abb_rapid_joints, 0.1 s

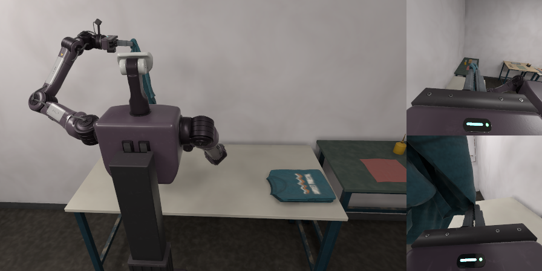R joints 36 12 -44 55 -54 28 9, 542 106 247, 9 99 -11, 100 -9 0, 3. L joints 110 64 -60 95 -38 57 104, 452 133 878, 9 -99 -9, -100 -9 0, 3. Torso joints 917. Base. Camera -833 -305 1123, 86 7 -50, 7 -100 -3
T_ROB_R: MoveAbsJ [36.1,12.3,-43.8,55.1,-53.6,27.6,8.9], vmax, fine, tool0;
T_ROB_R: g_MoveTo 3.4;
T_ROB_L: MoveAbsJ [110.3,63.9,-60.2,94.8,-37.9,56.6,104.5], vmax, fine, tool0;
T_ROB_L: g_MoveTo 3.5;
Set_torso [916.6];
Set_base [0.0,0.0,0.0];

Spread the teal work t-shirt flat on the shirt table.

T_ROB_R: MoveAbsJ [35.8,13.4,-43.2,56.3,-54.3,27.7,9.3], vmax, fine, tool0;
T_ROB_R: g_MoveTo 0.3;
T_ROB_L: MoveAbsJ [109.6,64.6,-59.8,95.4,-37.5,56.8,104.6], vmax, fine, tool0;
T_ROB_L: g_MoveTo 0.3;
Set_base [-0.2,-0.2,0.0];
